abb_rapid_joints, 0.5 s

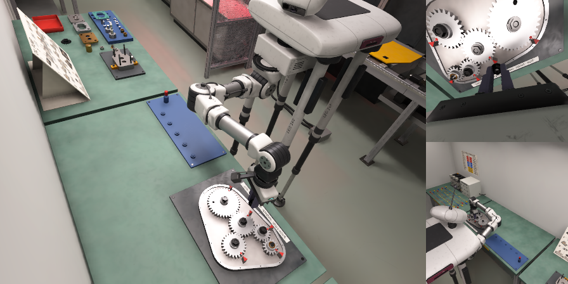R joints -4 100 -80 91 -80 100 -71, 586 413 95, 0 -1 -100, -23 -97 1, 16. Torso joints 573. Base. Camera 1021 680 832, -45 -53 -72, -84 53 13
MoveAbsJ [-4.0,99.9,-80.4,90.6,-79.7,100.0,-70.6], vmax, fine, tool0;
g_MoveTo 16.2;
Set_torso [573.4];
Set_base [0.0,0.0,0.0];

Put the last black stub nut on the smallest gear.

MoveAbsJ [-24.9,99.6,-84.2,61.5,-84.7,99.8,-110.1], vmax, fine, tool0;
g_MoveTo 0.3;
Set_base [0.1,0.0,0.0];
